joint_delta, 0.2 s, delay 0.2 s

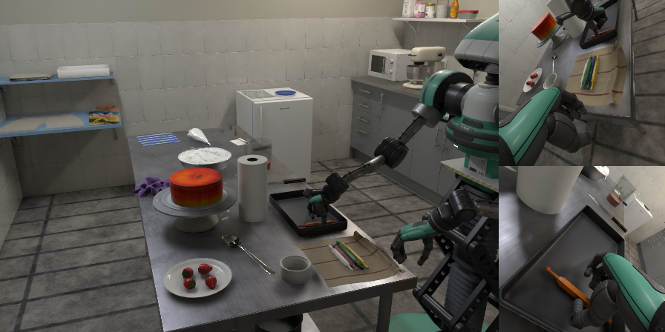R joints 43 2 -36 55 -9 -104 111, 544 -180 847, -1 0 -100, 3 -100 0, 27, tips 16 17 107, 16 76 107, 7 44 74, -10 40 66, -21 39 59. L joints 17 46 -14 101 70 -71 -37, 468 256 938, 1 0 -100, -60 80 0, 30, tips 15 -24 124, 21 -69 125, 4 -69 125, -13 -70 122, -27 -72 109. Torso joints 355. Base. Camera 1200 1125 1594, -28 -90 -34, -95 30 -1

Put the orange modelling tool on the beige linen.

R499500500499499503501501t500500499i500501500m500500501r500500501l500500500 L500500500500500500500499t500500500i500500500m500499500r500499500l500500500 B500500500
